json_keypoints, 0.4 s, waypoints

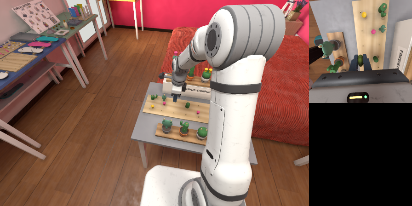R 529 129 169, 0 0 -100, 100 -5 0, 14. Base. Camera -1 163 752, 63 10 -77, 16 -99 0
{"arm": {"points": [528.7, 129.2, 288.8, 511.9, 130.2, 168.8, 546.1, 128.5, 168.8]}, "base": [0.0, 0.0, 0.000]}

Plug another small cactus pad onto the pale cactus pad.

{"arm": {"points": [491.0, -13.4, 289.8, 476.9, -13.3, 169.7, 505.4, -14.6, 169.8]}, "base": [0.1, 0.0, 0.000]}
